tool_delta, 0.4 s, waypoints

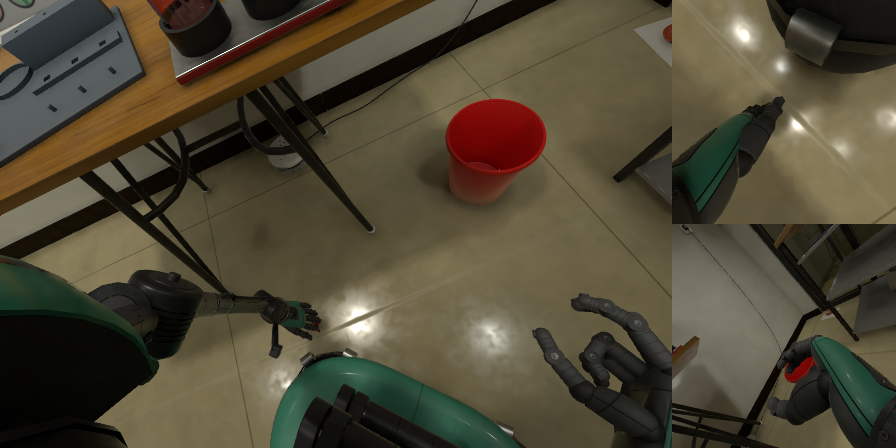R 165 386 27, -55 13 82, 83 0 56, 42, tips 14 19 124, 24 75 125, 6 75 125, -10 40 66, -21 39 60. L -369 885 60, -62 76 -20, -75 -65 -12, 29, tips 55 -104 74, 26 -141 101, 3 -154 100, -18 -145 97, -40 -123 86. Base. Head 27 39. Camera 961, -21 89 39, 97 23 0

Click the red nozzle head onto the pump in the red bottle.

R500500500t500500500i500500500m500500500r500500500l501500500 L500491500497500500499t500500500i500498496m502503504r500499499 B500500500
